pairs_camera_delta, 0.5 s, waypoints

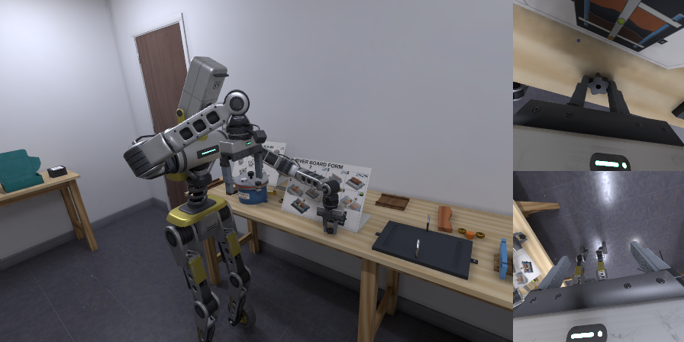R -31 27 731, 8 94 33, -64 30 -71, 110. L 335 268 1215, 8 94 33, 84 11 -53, 34. Base. Camera 699, -9 -94 -33

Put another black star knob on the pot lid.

R: position x=+0 y=+0 z=+0 | L: position x=-1 y=-18 z=-6 rotation rx=+0.0 ry=+0.1 rz=+0.0 grip=-10 | base forward=+0 left=+0 turn_left=+0.0
